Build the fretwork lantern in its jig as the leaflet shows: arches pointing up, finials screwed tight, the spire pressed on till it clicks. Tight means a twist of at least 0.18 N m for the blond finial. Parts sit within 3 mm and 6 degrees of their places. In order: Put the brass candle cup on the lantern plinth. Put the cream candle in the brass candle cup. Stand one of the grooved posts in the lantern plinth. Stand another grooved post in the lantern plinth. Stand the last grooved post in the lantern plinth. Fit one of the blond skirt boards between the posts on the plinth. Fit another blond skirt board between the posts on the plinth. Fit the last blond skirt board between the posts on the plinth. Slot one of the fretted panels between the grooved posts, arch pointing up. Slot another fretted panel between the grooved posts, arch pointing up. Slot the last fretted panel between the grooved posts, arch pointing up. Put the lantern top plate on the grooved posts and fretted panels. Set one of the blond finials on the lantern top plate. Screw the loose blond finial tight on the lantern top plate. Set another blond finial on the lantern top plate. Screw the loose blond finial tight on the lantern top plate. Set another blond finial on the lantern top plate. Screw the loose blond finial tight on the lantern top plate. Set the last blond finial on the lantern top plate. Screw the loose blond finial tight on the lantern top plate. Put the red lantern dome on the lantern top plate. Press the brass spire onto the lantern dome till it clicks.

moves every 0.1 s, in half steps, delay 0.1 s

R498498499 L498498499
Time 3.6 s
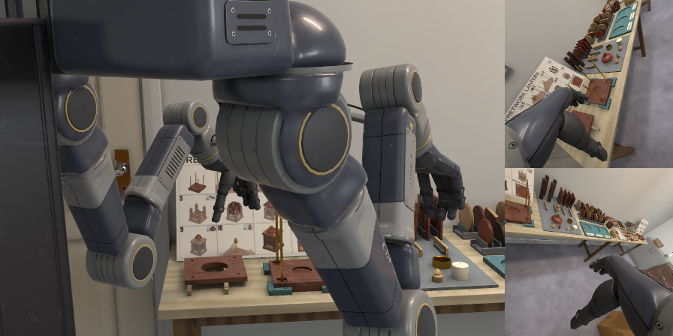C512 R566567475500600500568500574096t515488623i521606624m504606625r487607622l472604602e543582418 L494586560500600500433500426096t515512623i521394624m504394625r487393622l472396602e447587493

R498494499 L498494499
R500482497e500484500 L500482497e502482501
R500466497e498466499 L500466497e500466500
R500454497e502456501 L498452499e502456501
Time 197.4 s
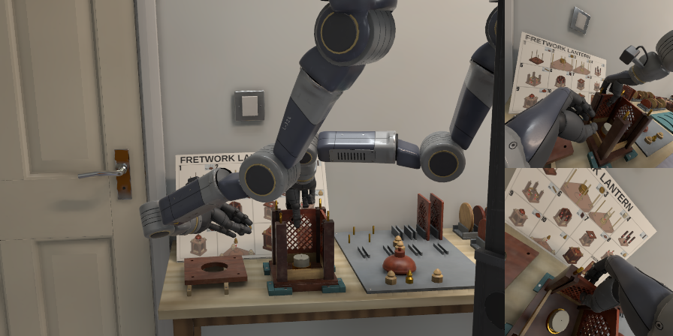C512 R529608618504600499495501600017t515530625i523563625m506562625r490541566l478539559e606563574 L498605592586549513502522402011t515466624i521440626m504440625r488440622l472438609e512558524

R507422498500498500500r500499500
R519436506500492500500
R532458514500486500500
R553476527500476500500
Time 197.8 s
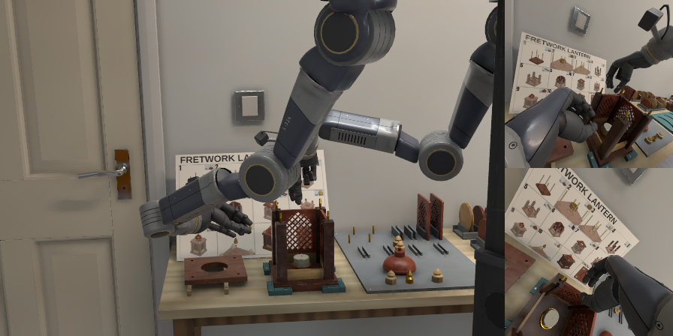C512 R531593619504600500491501600017t515530625i523563625m506562625r490540567l479539559e608563575 L498605592586549513502522402011t515466624i521440626m504440625r488440622l472438609e512558524

R571486537500468500500
R583498541500464500500
R584506543502462501500
R583512544502462501500
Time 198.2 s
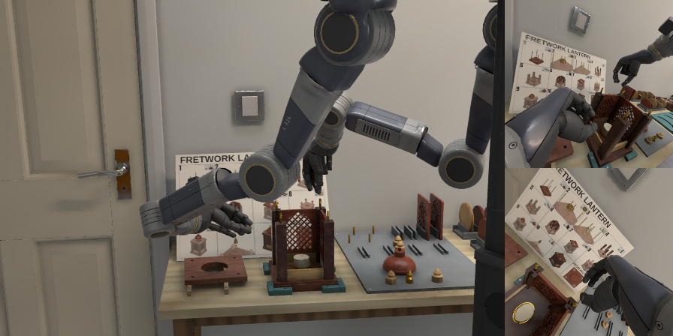C512 R547591627504600500467501594017t515530625i523563625m506562625r490540566l479539559e623569570 L498605592586549513502522402011t515466624i521440626m504440625r488440622l472438609e512558524

R582514543500462500500
R582512543500462500500
R583510544500462500500
R582508546500462500500
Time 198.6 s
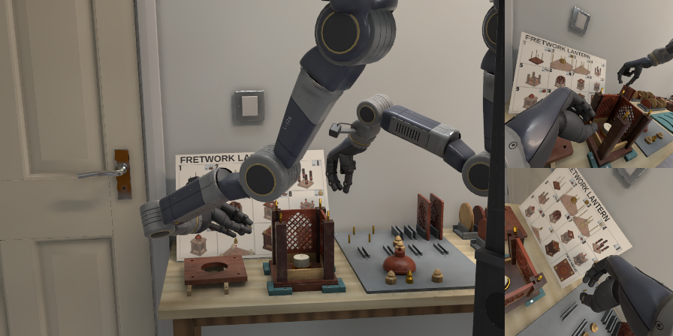C512 R564594637503600501442501581017t515530625i523563625m506562625r490540566l479539559e631571564 L498605592586549513502522402011t515466624i521440626m504440625r488440622l472438609e512558524

R582506546500462500500
R583508544500460500500
R583510541499460502500
R580510541500462503500
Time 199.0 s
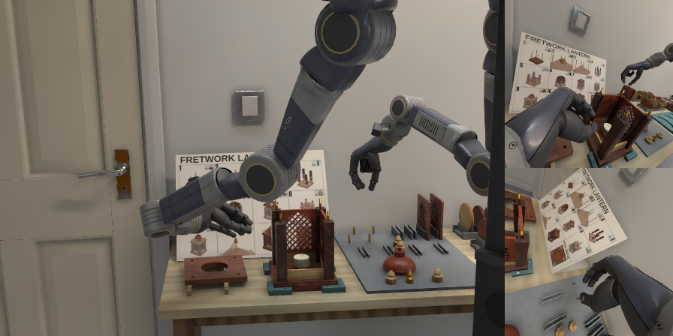C512 R582596647502600501421501561017t515530625i523563625m506562625r490540566l479539559e632570567 L498605592586549513502522402011t515466624i521440626m504440625r488440622l472438609e512558524

R580510541502462501500
R582508543500462500500
R582506543500462500500
R582508543500462500500
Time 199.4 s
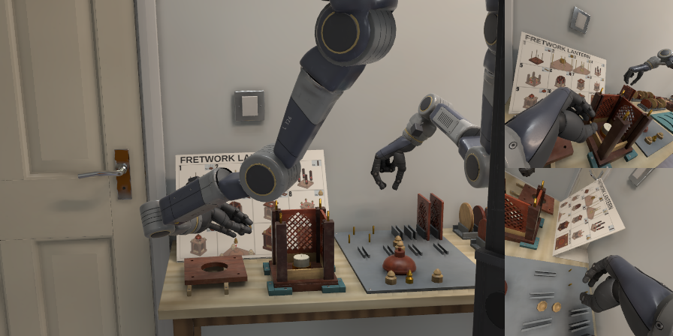C512 R599598657500600502407499537017t515530625i523563625m506562625r490540566l479539559e633567579 L498605592586549513502522402011t515466624i521440626m504440625r488440622l472438609e512558524

R582510543500462500500
R583512544500462500500
R582516543500462500500
R567520533500470500500
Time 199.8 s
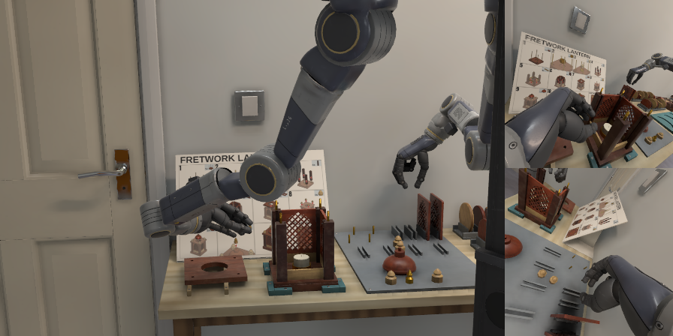C512 R617601667499600501400499509017t515530625i523563625m506562625r490540566l479539559e639559595 L498605592586549513502522402011t515466624i521440626m504440625r488440622l472438609e512558524

R544522522501478498500
R523514509501488498500
R507502501
hold
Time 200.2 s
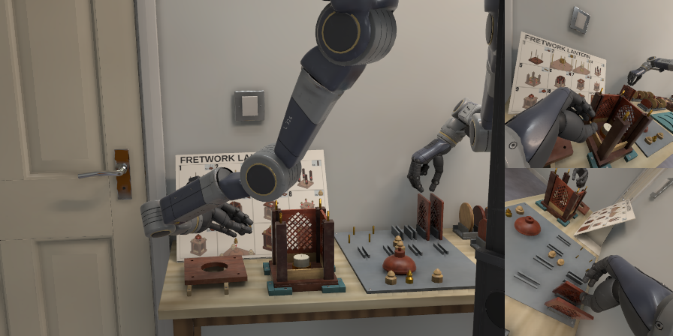C512 R626605671499600501400499495017t515530625i523563625m506562625r490540566l479539559e643555601 L498605592586549513502522402011t515466624i521440626m504440625r488440622l472438609e512558524

hold
hold
hold
hold
R500498497
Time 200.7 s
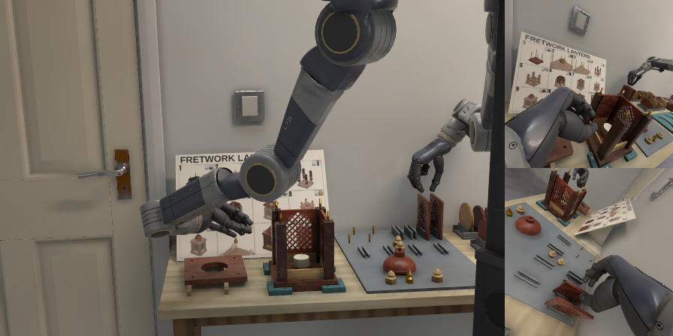C512 R625605671499600501400499495017t515530625i523563625m506562625r490540566l479539559e643555601 L498605592586549513502522402011t515466624i521440626m504440625r488440622l472438609e512558524

R498498496
hold
R498498496
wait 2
R498512499
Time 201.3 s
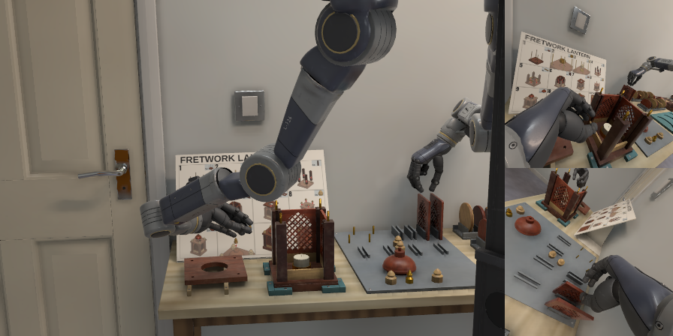C512 R625605671499600501400499495017t515530625i523563625m506562625r490540566l479539559e642555601 L498605592586549513502522402011t515466624i521440626m504440625r488440622l472438609e512558524

R496524499498498499500
R496528499
R498528499
R500526497
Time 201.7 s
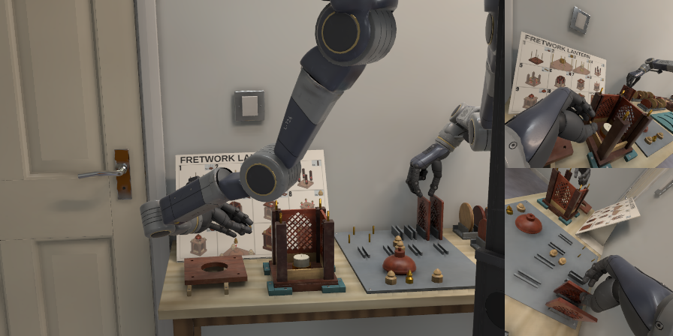C512 R624610671500600500400500494017t515530625i523563625m506562625r490540566l479539559e642554602 L498605592586549513502522402011t515466624i521440626m504440625r488440622l472438609e512558524

R501520496500500500500
R500512497
hold
hold
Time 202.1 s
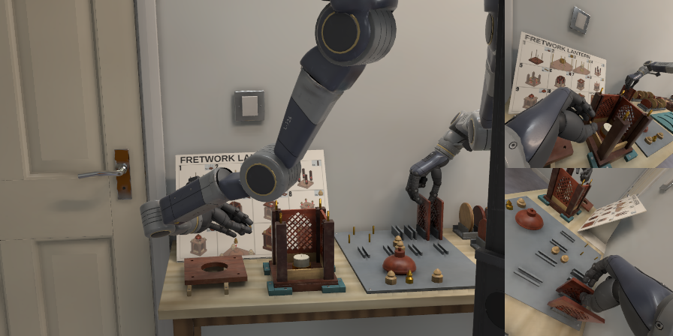C512 R624614671500600500400500494017t515530625i523563625m506562625r490540566l479539559e642554602 L498605592586549513502522402011t515466624i521440626m504440625r488440622l472438609e512558524

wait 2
R503498497t500506500i500496500m500495500
hold
Rt500505500i500496500m500495500
R500498497t500505500i500496500m500495500
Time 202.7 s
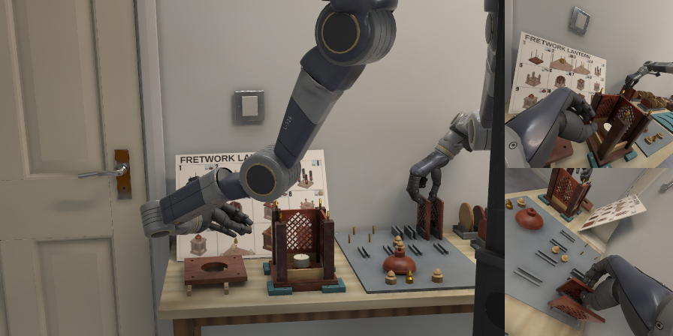C512 R624614671500600500400500494008t515535625i523559625m506558625r490540566l479539559e642554602 L498605592586549513502522402011t515466624i521440626m504440625r488440622l472438609e512558524

Rt500505500i500496500m500495500
Rt500503500i500496500m500495500
Rt500500499i500495500m500500499
Rt500507498i500499499m500497498
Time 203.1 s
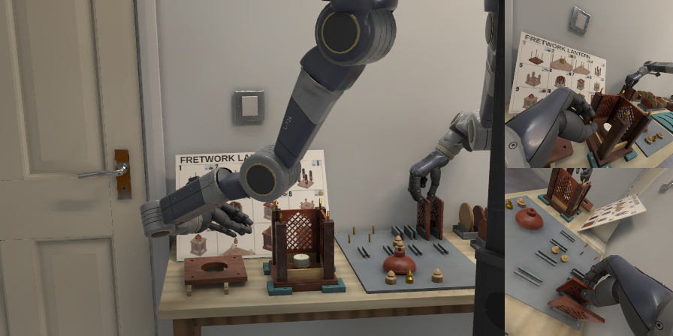C512 R624614671500600500400500494003t515537625i524555626m506555626r490540566l479539559e642554602 L498605592586549513502522402011t515466624i521440626m504440625r488440622l472438609e512558524

Rt501515495i499497498m500494497r500500498l500500499
Rt502522492i498494497m499491496r500500497l500500497
Rt502522491i498491496m499489495r500500497l501500497
Rt502521492r500500497
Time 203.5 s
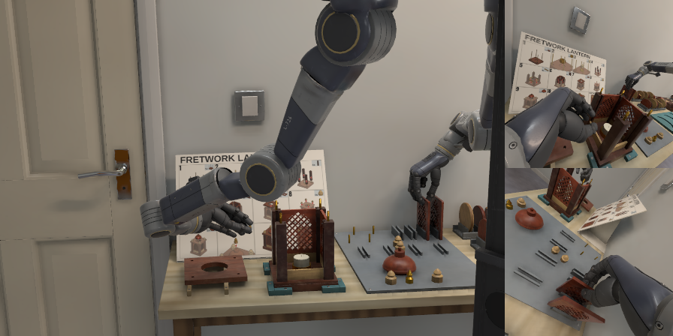C512 R624614671500600500400500494001t515539624i523556625m506555626r490540564l478540557e642554602 L498605592586549513502522402011t515466624i521440626m504440625r488440622l472438609e512558524

R500482497i498490496r500500497l501501498
R498456496r500500497l500500498
R494432492
R484418484r500500497l500500498
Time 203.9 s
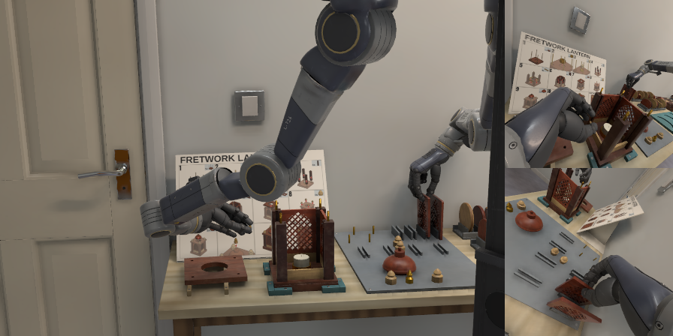C512 R624608671500600500400500494001t515540624i523555625m507555626r490540561l479540555e642555601 L498605592586549513502522402011t515466624i521440626m504440625r488440622l472438609e512558524

R467418474
R445428459
R428442449r500501498l500501498
R416458445499500502500
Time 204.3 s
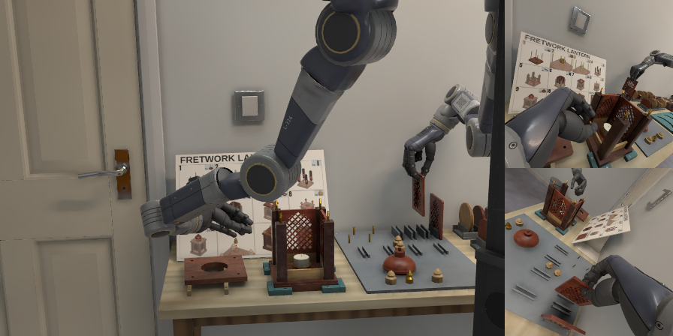C512 R615591664500600501400500494001t515540624i523555625m507555626r490540558l479540553e637559595 L498605592586549513502522402011t515466624i521440626m504440625r488440622l472438609e512558524

R413466442
R414468441500500503500m498488494r500501499l500501499
R413468442
R413464442
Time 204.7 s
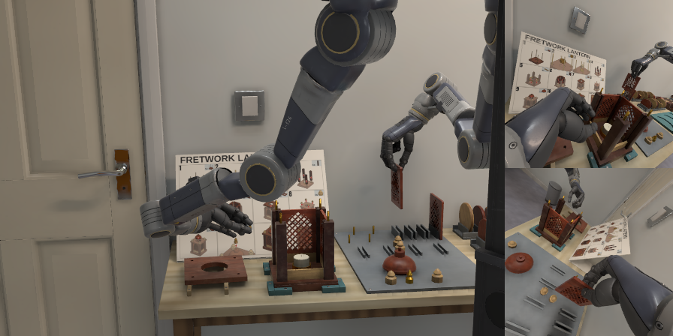C512 R596584652499600501400499494001t515539625i523555625m506555626r490541557l478542551e632564588 L498605592586549513502522402011t515466624i521440626m504440625r488440622l472438609e512558524

R413464439m499489495r499502499
R414468438
R414470435500502503500
R414468438
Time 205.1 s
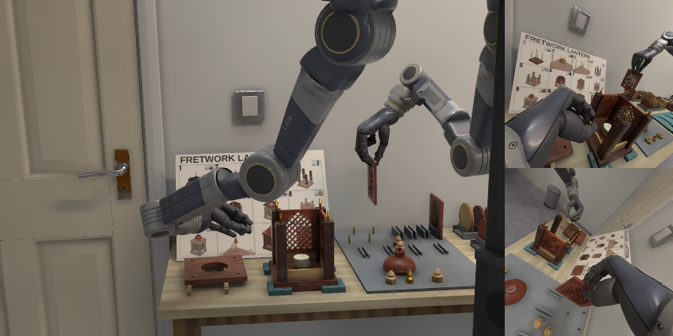C512 R576577639499600501400499495001t515539625i523555625m505554626r490543556l478542551e627565583 L498605592586549513502522402011t515466624i521440626m504440625r488440622l472438609e512558524

R411468438
R410468439500500503500
R411468438
R414468441
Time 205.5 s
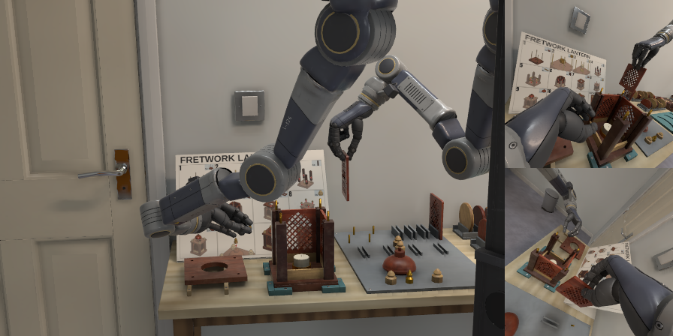C512 R557570626497600501400497495001t515539625i523555625m505554626r490543556l478542551e621565583 L498605592586549513502522402011t515466624i521440626m504440625r488440622l472438609e512558524

R414466441
R414466441500500503500
R413470442
R414474443
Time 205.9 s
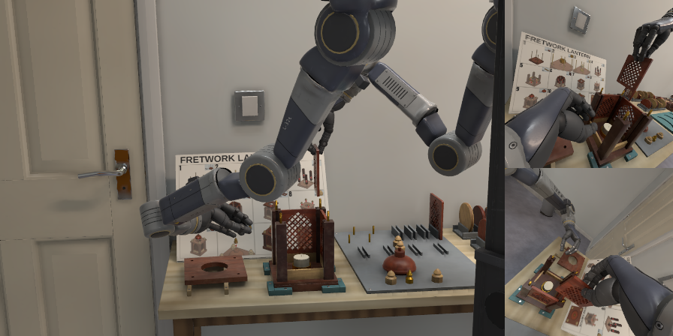C512 R537563613497600501400497495001t515539625i523555625m505554626r490543556l478542551e612561585 L498605592586549513502522402011t515466624i521440626m504440625r488440622l472438609e512558524

R422486447502500501500
R433504452
R453524463500500503500
R472540477
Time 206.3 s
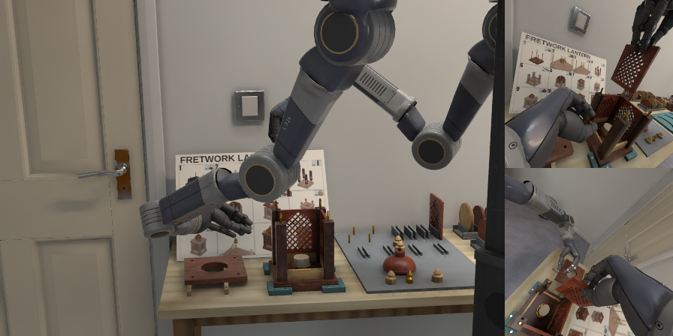C512 R520562602497600502400497495001t515539625i523555625m505554626r490543556l478542551e605559585 L498605592586549513502522402011t515466624i521440626m504440625r488440622l472438609e512558524

R489548488
R498546493
R503534497
R503516500
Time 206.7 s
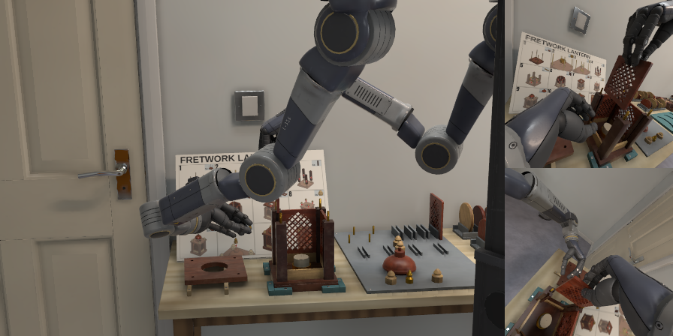C512 R517572600496600501400496495001t515539625i523555625m505554626r490543556l478542551e608561581 L498605592586549513502522402011t515466624i521440626m504440625r488440622l472438609e512558524

hold
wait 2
R504498498
Rt501521492m500489494
hold
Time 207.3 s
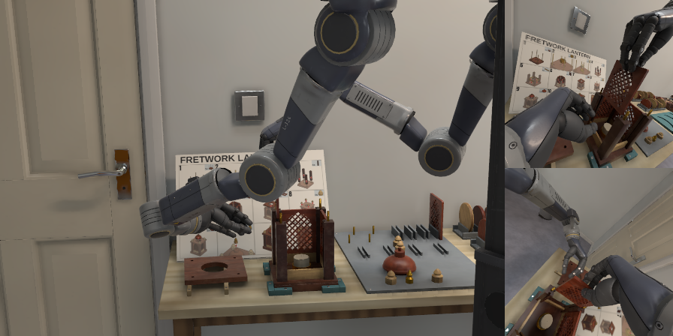C512 R517573600496600502400496495001t515539625i523555625m505554626r490543556l478542551e608562581 L498605592586549513502522402011t515466624i521440626m504440625r488440622l472438609e512558524

hold
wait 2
R504498501
hold
hold
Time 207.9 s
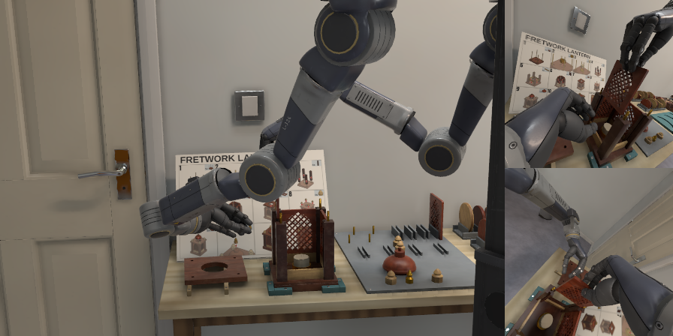C512 R517573600496600502400496495001t515539625i523555625m505554626r490543556l478542551e608562581 L498605592586549513502522402011t515466624i521440626m504440625r488440622l472438609e512558524

hold
R504500498503496500500
R507500498503492500500
R507500498501490498500
R506498500501492498500
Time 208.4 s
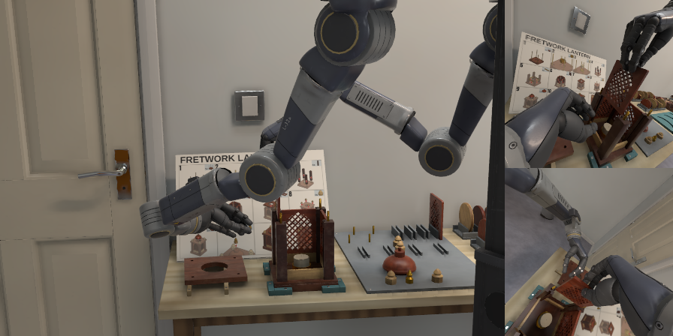C512 R518573600496600503400496491001t515539625i523555625m505554626r490543556l478542551e609561581 L498605592586549513502522402011t515466624i521440626m504440625r488440622l472438609e512558524

R503498500500496500500
hold
hold
hold
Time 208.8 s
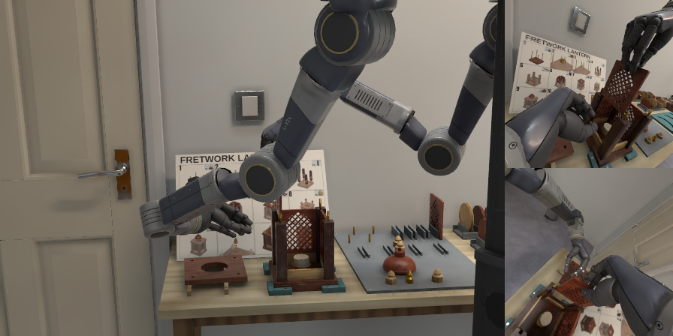C512 R518573600496600503401497489001t515539625i523555625m505554626r490543556l478542551e608561582 L498605592586549513502522402011t515466624i521440626m504440625r488440622l472438609e512558524

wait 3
Rt500520492
R503502497500498500500
R501504496
R501506498
R503508500
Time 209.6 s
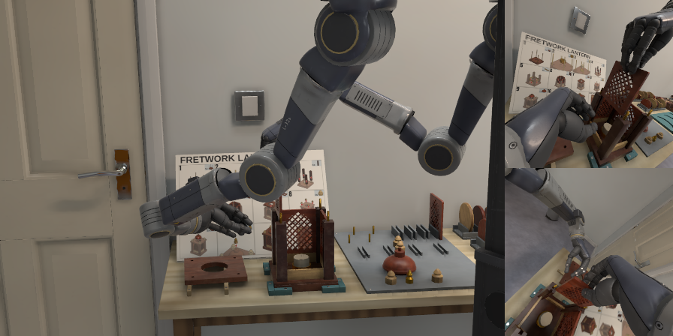C512 R518574600497600503401497488001t514539625i523555625m505554626r490543556l478542551e608561582 L498605592586549513502522402011t515466624i521440626m504440625r488440622l472438609e512558524

R504510498
R503508497
R503508500
R503506500
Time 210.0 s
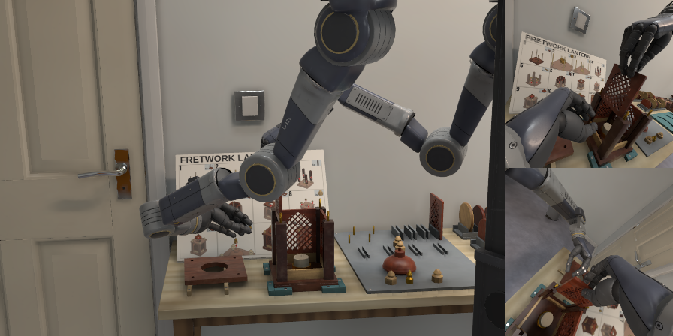C512 R518577600496600503401497488001t514539625i523555625m505554626r490543556l478542551e609562581 L498605592586549513502522402011t515466624i521440626m504440625r488440622l472438609e512558524

hold
hold
hold
R501514498498502499500t500519493i499491497m501490495
R501530498497506497500t500518493
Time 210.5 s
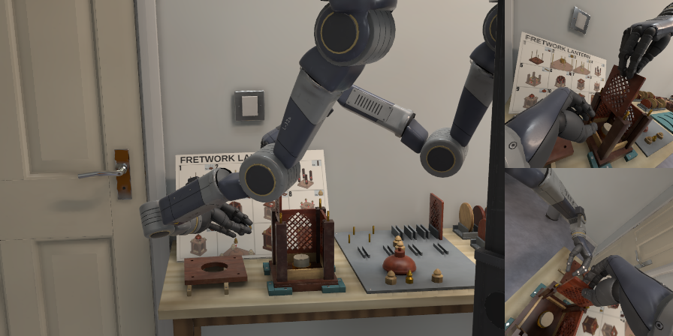C512 R518577600497600502401497488001t514539625i523555625m505554626r490543556l478542551e609562581 L498605592586549513502522402011t515466624i521440626m504440625r488440622l472438609e512558524

R503538500498508496500t500517494i499492497m500491495
R503540500500508497500m499492496
R504548498498506499500t500516494i498493497
R504558498
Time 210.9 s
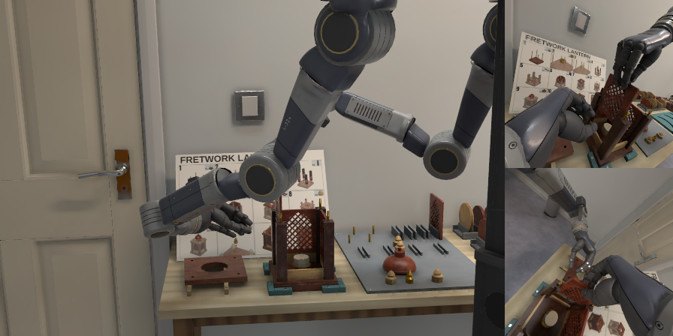C512 R518586600499600501400499493001t514539625i524555625m506555626r490543556l478542551e612564578 L498605592586549513502522402011t515466624i521440626m504440625r488440622l472438609e512558524

R503562500
R502560501
R502544501
R503528500
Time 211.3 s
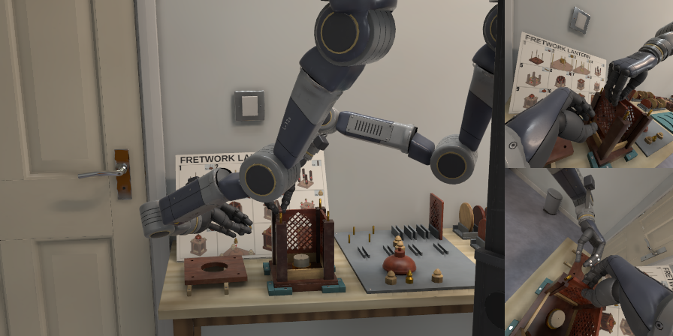C512 R518600600500600500400500494001t514539625i523555625m507555626r490543556l478542551e614565576 L498605592586549513502522402011t515466624i521440626m504440625r488440622l472438609e512558524

R503518500
R503514500
hold
hold
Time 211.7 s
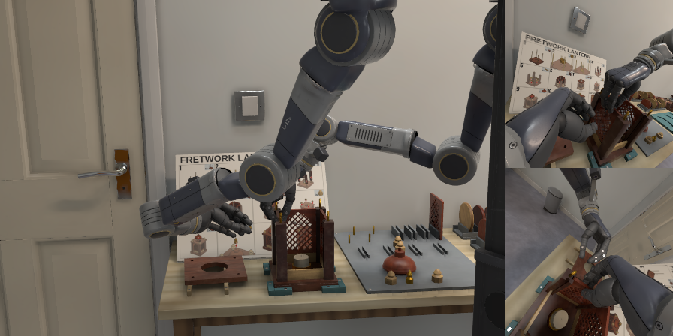C512 R518604600499600500400499494001t514539625i523555625m507555626r490543556l478542551e615566575 L498605592586549513502522402011t515466624i521440626m504440625r488440622l472438609e512558524

hold
hold
Rt500508498i499497499m500496498
Rt500501500i500499500m500499500
Rt500499500i500501500m500501500
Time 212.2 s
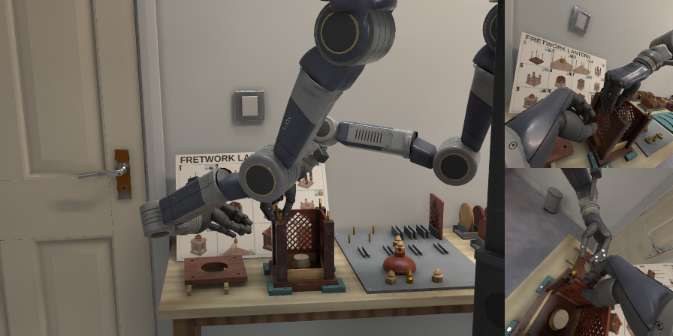C512 R518604600499600500400499494002t514538625i523555625m507555626r490543556l478542551e615566575 L498605592586549513502522402011t515466624i521440626m504440625r488440622l472438609e512558524

Rt500498500i500503500m500503500
Rt500497499i500504499m500504499
Rt500494499i500506500m500506499r500499502l500499501
Rt500496500i500504501m500504500r501497503l501497503
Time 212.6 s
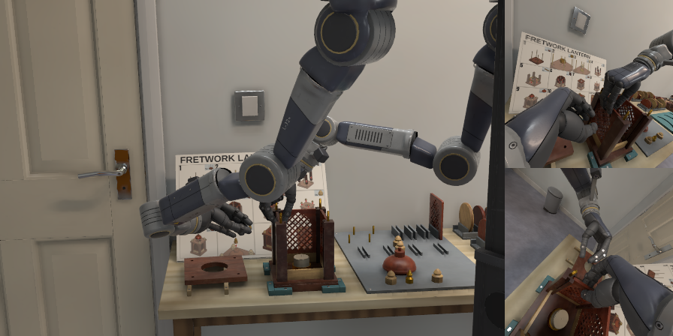C512 R518604600499600500400499494008t514535625i523559625m507559625r490543556l478542551e615566575 L498605592586549513502522402011t515466624i521440626m504440625r488440622l472438609e512558524

Rt500498500i500501501r500499505l500499504
Rr500499503l501499503
Rt501500500r500501505l501499506
R501486498r500499505
